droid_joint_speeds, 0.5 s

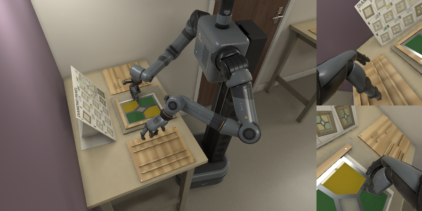R joints 22 22 -44 102 21 -108 126, 492 -91 35, -10 39 -91, 23 -88 -41, 26, tips 17 25 123, 25 68 124, 6 68 124, -13 40 67. L joints -13 49 -23 137 7 -76 57, 436 260 113, 0 0 -100, -98 -20 0, 96, tips 17 10 122, 29 -103 125, 6 -103 124, -13 -40 67. Torso joints 799. Base. Camera 539 942 1061, -12 -67 -73, -98 18 0

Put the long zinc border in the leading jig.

[0.02, 0.02, 0.10, 0.13, 0.04, -0.15, -0.04, 0.73, 0.000, 0.000, 0.000, 0.000, 0.001, 0.000, 0.000, 0.003, 0.000, 0.000, 0.000, 0.000, 0.00, 0.00, 0.00, 0.00, 0.00, 0.00, 0.00, 0.00, 0.000, 0.000, 0.000, 0.000, 0.000, 0.000, 0.000, 0.000, 0.000, 0.000, 0.000, 0.000, 0.000, 0.000, 0.000, 0.000]
